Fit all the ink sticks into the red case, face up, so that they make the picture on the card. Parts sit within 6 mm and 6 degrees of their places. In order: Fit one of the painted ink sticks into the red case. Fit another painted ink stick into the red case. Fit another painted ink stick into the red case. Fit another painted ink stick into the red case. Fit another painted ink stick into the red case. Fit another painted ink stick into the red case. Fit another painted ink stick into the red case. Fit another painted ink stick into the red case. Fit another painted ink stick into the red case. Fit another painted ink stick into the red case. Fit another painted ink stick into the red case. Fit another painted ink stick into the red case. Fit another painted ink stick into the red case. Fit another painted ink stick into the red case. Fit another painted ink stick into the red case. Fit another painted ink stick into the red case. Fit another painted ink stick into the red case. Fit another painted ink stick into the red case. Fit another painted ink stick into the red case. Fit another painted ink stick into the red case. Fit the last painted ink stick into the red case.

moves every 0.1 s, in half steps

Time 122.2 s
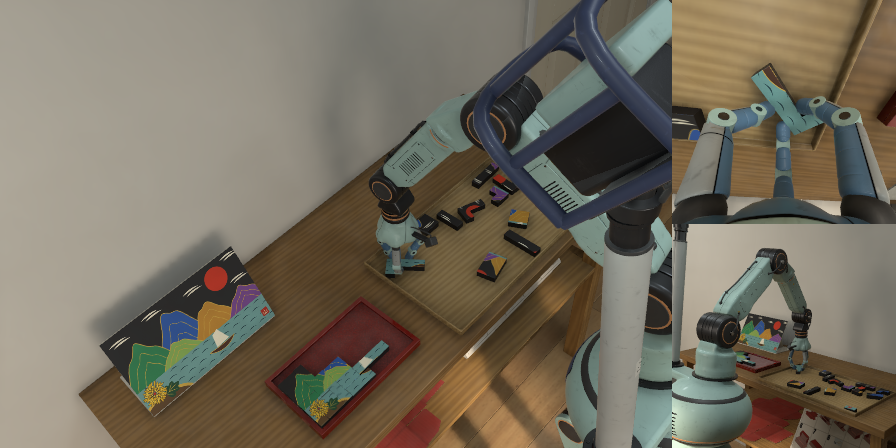C546 R496801497500600500406500465025t500480646i522512647m485507646e542673462

R500488500
R499474498500502500500
R498454487500512500500
R498444472500526500500
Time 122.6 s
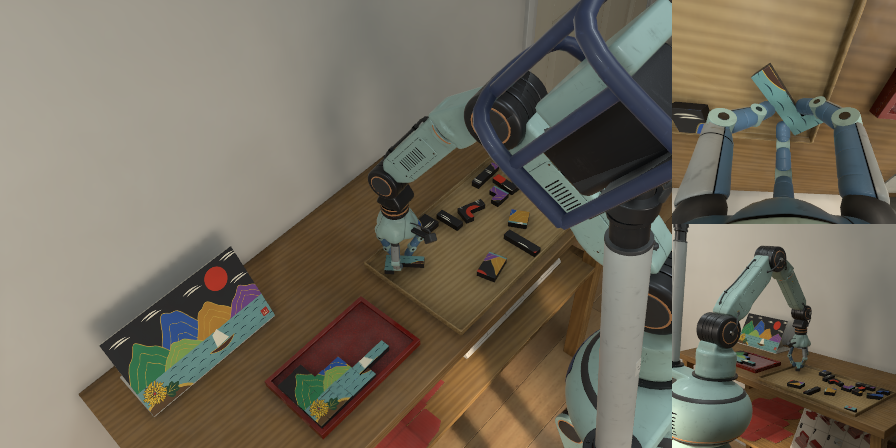C546 R496796496499600500405499468025t500480646i522512647m485507646e544670459

R497456458500544500500
R496480449499560498500
R494494443499568498500
R494500443500568500500
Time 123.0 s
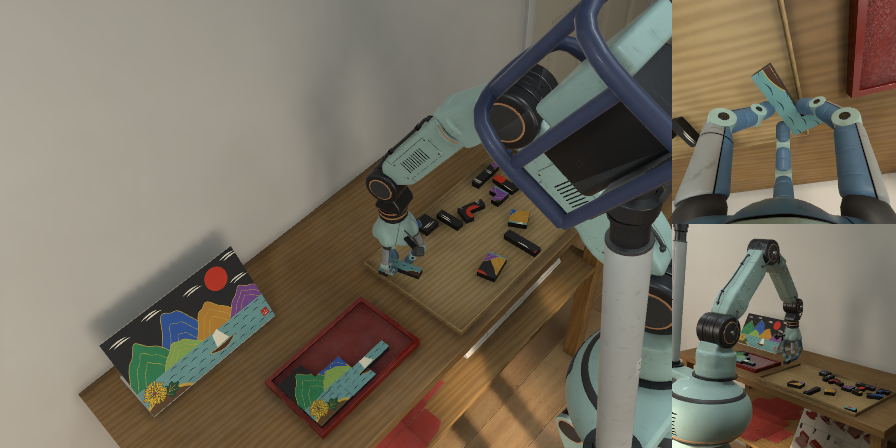C546 R495789486500600500400500509025t500480646i522512647m485507646e546664453

R496500442500568500500
R496500442500568500500
R498500441498570501500
R497498443498570501500
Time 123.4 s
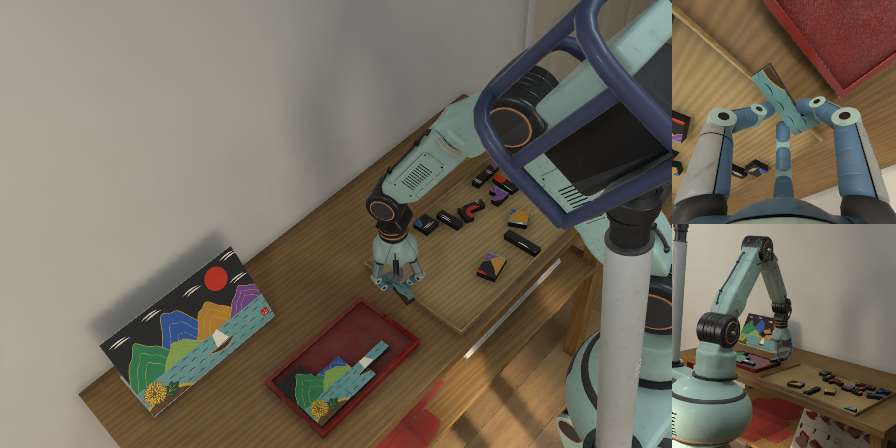C546 R495790474500600501415500552025t500480646i522512647m485507646e546661447

R497498443500568500500
R497500443499568498500
R494500443497568500500
R494500443498568501500
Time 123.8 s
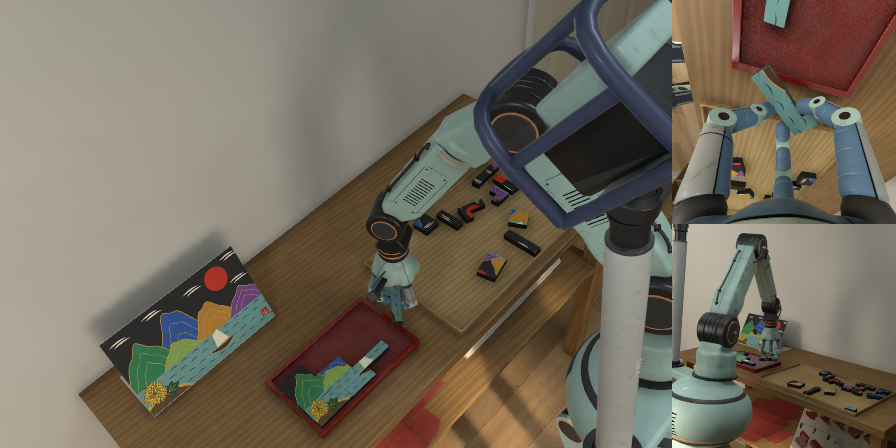C546 R494790460500600500458500591025t500480646i522512647m485507646e545659442

R495500445500570500500
R495500445500570500500
R494502443498566501500
R496506442498562501500
